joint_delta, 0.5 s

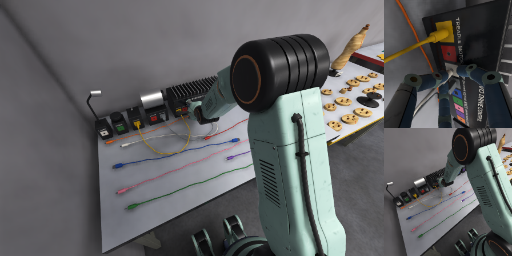R joints 3 24 113 2 -22 35, 624 -43 56, 81 -7 -59, 43 -62 66, 19, tips 0 -8 144, 21 12 147, -20 2 150. Torso joints 165. Base. Camera 53 181 593, 62 -24 -75, -37 -93 0

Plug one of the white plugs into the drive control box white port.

R499505490503503497485t500499502i500500500m513493493
